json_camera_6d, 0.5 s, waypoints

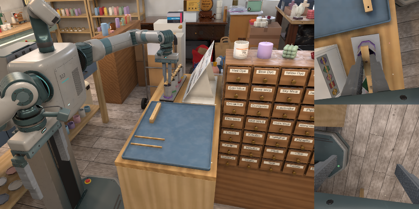R -290 193 651, 5 86 50, -18 50 -85, 128. L 62 -146 1414, 6 86 50, -95 -11 30, 15. Camera 715, -6 -86 -50
{"right": {"position": [-0.290, 0.193, 0.651], "rotation": [0.982, 0.045, -0.184, -0.181, 0.502, -0.845], "gripper": 0.128}, "left": {"position": [0.062, -0.146, 1.414], "rotation": [-0.313, 0.491, -0.813, -0.948, -0.112, 0.297], "gripper": 0.015}}

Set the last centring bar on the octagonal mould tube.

{"right": {"position": [-0.290, 0.193, 0.651], "rotation": [0.983, 0.041, -0.177, -0.174, 0.502, -0.847], "gripper": 0.128}, "left": {"position": [0.063, -0.134, 1.421], "rotation": [-0.312, 0.491, -0.813, -0.949, -0.115, 0.294], "gripper": 0.000}}
